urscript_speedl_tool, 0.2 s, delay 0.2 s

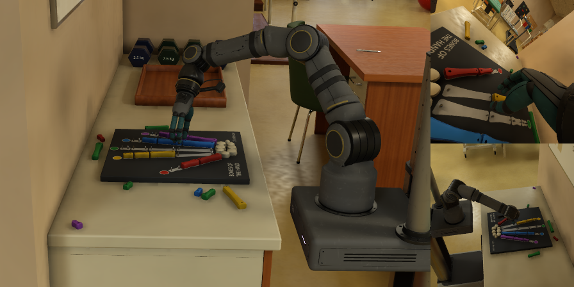R -66 595 1614, -3 100 -6, -36 -7 -93, 29, tips 12 19 105, 17 61 106, 4 60 106. Base. Camera 658, 1 35 94, 100 -4 0

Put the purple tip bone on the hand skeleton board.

speedl(in_tool([-0.006, 0.207, 0.013, 0.03, -0.01, 0.20]), a=5)
rq_move(162)
set_thumb([0.000, 0.000, 0.000])
set_index([0.000, 0.000, 0.000])
set_middle([0.000, 0.000, 0.000])
set_base([0.000, 0.000, 0.00])
